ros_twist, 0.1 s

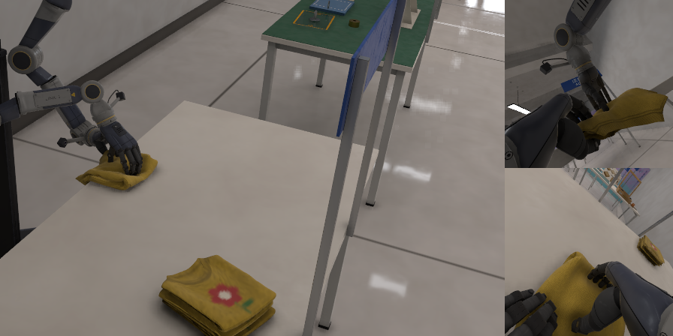R 424 -3 20, -3 0 -100, 100 -8 -3, 81, tips 15 -2 125, 21 94 125, 4 94 125, -12 89 121, -28 90 109. L 362 53 -1, 83 -39 -39, -35 16 -92, 32, tips 16 -23 124, 21 -66 124, 4 -73 124, -13 -73 122, -28 -76 109. Base. Camera 1358 -1485 1051, -29 82 -50, 91 39 11

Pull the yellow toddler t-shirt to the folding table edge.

right_twist: {linear: {x: 0.000, y: 0.000, z: 0.000}, angular: {x: 0.00, y: 0.00, z: 0.00}}
right_gripper: {position: 0.081}
right_thumb: {thumb_x: 0.000, thumb_y: 0.000, thumb_z: 0.000}
right_index: {index_x: 0.000, index_y: 0.000, index_z: 0.000}
right_middle: {middle_x: 0.000, middle_y: 0.000, middle_z: 0.000}
right_ring: {ring_x: 0.000, ring_y: 0.000, ring_z: 0.000}
right_little: {little_x: 0.000, little_y: 0.000, little_z: 0.000}
left_twist: {linear: {x: 0.000, y: 0.000, z: 0.000}, angular: {x: 0.00, y: 0.00, z: 0.00}}
left_gripper: {position: 0.017}
left_thumb: {thumb_x: -0.004, thumb_y: 0.027, thumb_z: 0.012}
left_index: {index_x: 0.000, index_y: -0.011, index_z: 0.002}
left_middle: {middle_x: 0.000, middle_y: 0.000, middle_z: 0.000}
left_ring: {ring_x: 0.000, ring_y: 0.012, ring_z: 0.000}
left_little: {little_x: 0.000, little_y: 0.011, little_z: 0.000}
cmd_vel: {linear: {x: 0.000, y: 0.000}, angular: {z: 0.00}}
